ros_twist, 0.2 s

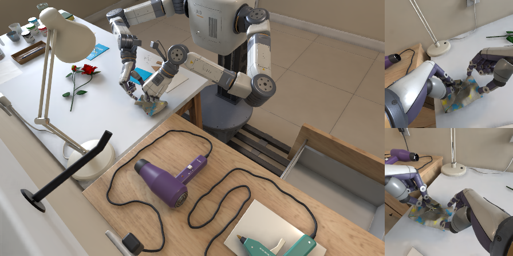R 583 -17 791, -3 61 -80, 100 6 1, 28, tips 15 16 125, 15 76 126, 6 43 74, -10 40 66, -21 39 60. L 588 59 811, 8 -36 -93, -100 -3 -7, 0, tips 14 -34 125, 24 -47 125, 7 -48 126, -10 -43 56, -22 -42 51. Base. Camera 955 670 1445, -43 -45 -78, -65 76 -8

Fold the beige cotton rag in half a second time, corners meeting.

right_twist: {linear: {x: 0.000, y: 0.006, z: -0.045}, angular: {x: -0.07, y: 0.01, z: -0.27}}
right_gripper: {position: 0.021}
right_thumb: {thumb_x: -0.001, thumb_y: 0.014, thumb_z: -0.003}
right_index: {index_x: 0.000, index_y: -0.016, index_z: -0.002}
right_middle: {middle_x: 0.000, middle_y: 0.000, middle_z: 0.000}
right_ring: {ring_x: 0.000, ring_y: 0.000, ring_z: 0.000}
right_little: {little_x: 0.000, little_y: 0.000, little_z: 0.000}
left_twist: {linear: {x: 0.000, y: 0.000, z: 0.000}, angular: {x: 0.00, y: 0.00, z: 0.00}}
left_gripper: {position: 0.000}
left_thumb: {thumb_x: 0.000, thumb_y: 0.000, thumb_z: 0.000}
left_index: {index_x: 0.000, index_y: 0.000, index_z: 0.000}
left_middle: {middle_x: 0.000, middle_y: 0.000, middle_z: 0.000}
left_ring: {ring_x: 0.000, ring_y: 0.000, ring_z: 0.000}
left_little: {little_x: 0.000, little_y: 0.000, little_z: 0.000}
cmd_vel: {linear: {x: 0.000, y: 0.000}, angular: {z: 0.00}}
